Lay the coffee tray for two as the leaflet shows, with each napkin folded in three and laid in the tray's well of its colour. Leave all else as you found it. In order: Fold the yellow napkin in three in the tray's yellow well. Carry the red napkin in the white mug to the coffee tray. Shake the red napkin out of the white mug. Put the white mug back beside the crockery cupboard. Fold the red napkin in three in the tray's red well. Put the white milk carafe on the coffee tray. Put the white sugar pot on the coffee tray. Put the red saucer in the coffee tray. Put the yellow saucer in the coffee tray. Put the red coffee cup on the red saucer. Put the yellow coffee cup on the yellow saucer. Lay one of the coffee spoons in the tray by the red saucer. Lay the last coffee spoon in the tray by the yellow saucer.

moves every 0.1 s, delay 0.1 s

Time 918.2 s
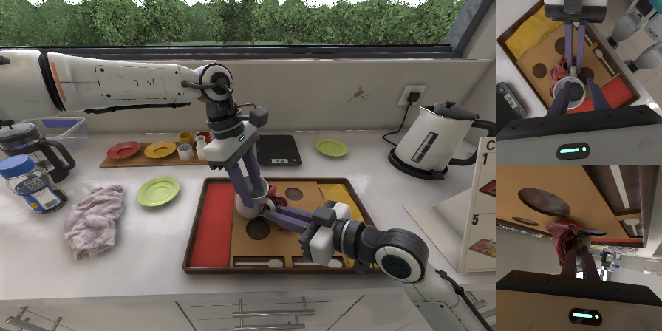C539 R515604327432540561433500426014e599610231 L506593329530595488453503412042e426518292 E497539

hold
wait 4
L500500499500501500500
L501500499500503500500
L501500499499504499500
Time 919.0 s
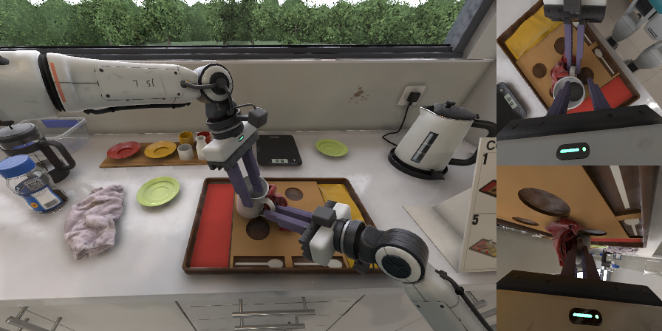C539 R515604327432540561433500426014e599610231 L506593328529595487451503413042e426518292 E497539

L501500499499505499500
L500500499499505499500
L501500499500504499500
hold
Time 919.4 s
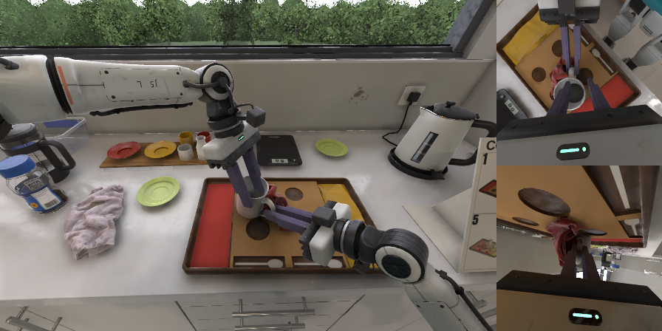C539 R515604327432540561433500426014e599610230 L506593328530594484446503416042e427520292 E497539

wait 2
L501501499
L502501498
hold
L501500500
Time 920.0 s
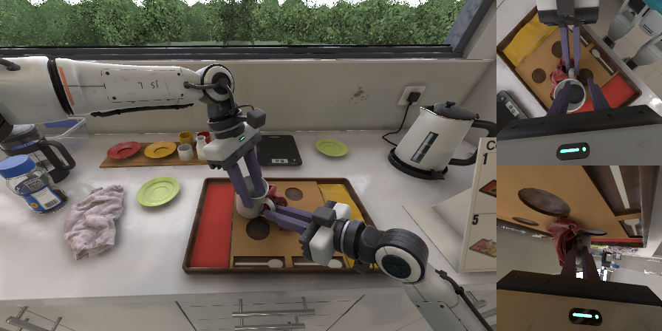C539 R515604327432540561433500426014e599610230 L506594327530594484445503416042e427520292 E497539

hold
hold
L502500498
L503501498
hold
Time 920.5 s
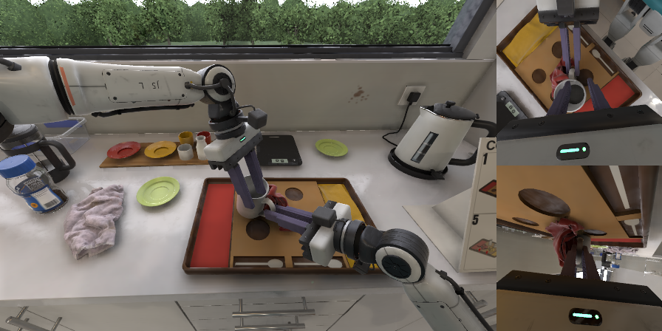C539 R515605327432540561433500426014e599610230 L507594327530594485445503416042e428520292 E497539

L502500498
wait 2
L502502498
L502503498
L502504498
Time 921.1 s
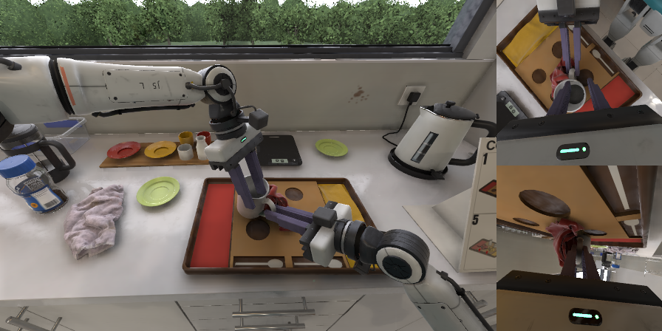C539 R515605327432540562433500426014e599610230 L507594327530594485446504416042e428520292 E497539

L502503498
hold
L502502497
hold
